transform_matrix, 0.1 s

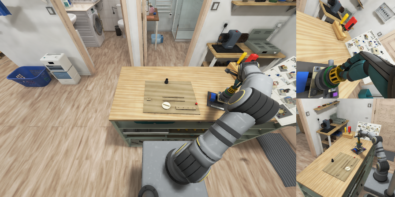R 485 -413 175, -3 -1 -100, 47 -88 0, 0, tips 12 33 104, 20 45 106, 5 46 105. Base. Head 0 53. Camera 14 158 675, 60 0 -80, 0 -100 0
matrix: 0.882 0.471 -0.026 0.485 0.471 -0.882 -0.012 -0.413 -0.029 -0.002 -1.000 0.175; gripper: 0.000; thumb: 0.012 0.033 0.104; index: 0.020 0.045 0.106; middle: 0.005 0.046 0.105
base: 0.000 0.000 0.000
head: -0.001 0.924

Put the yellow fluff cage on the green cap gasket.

matrix: 0.882 0.471 -0.020 0.486 0.470 -0.882 -0.011 -0.413 -0.023 0.001 -1.000 0.171; thumb: 0.013 0.044 0.100; index: 0.019 0.039 0.104; middle: 0.005 0.041 0.102
head: 0.001 0.924
